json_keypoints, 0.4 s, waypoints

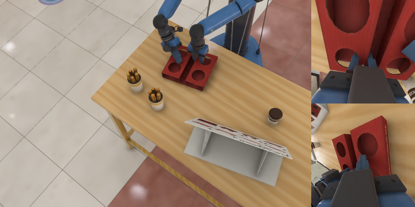R 497 -87 63, 23 55 -81, 6 -83 -55, 0. L 431 -7 29, 0 3 -100, 7 -100 -3, 26. Camera 1313 466 1436, -34 -34 -88, -52 85 -12
{"right": {"points": [469.9, -152.9, 160.2, 496.7, -79.1, 68.9, 497.9, -95.8, 57.9]}, "left": {"points": [431.3, -10.9, 148.8, 433.0, -29.9, 28.1, 429.9, 16.2, 29.6]}}

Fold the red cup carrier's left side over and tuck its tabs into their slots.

{"right": {"points": [469.0, -152.1, 156.5, 495.3, -78.6, 64.8, 496.4, -95.4, 53.9]}, "left": {"points": [431.9, -11.9, 148.5, 433.9, -35.8, 27.6, 430.1, 20.2, 29.5]}}
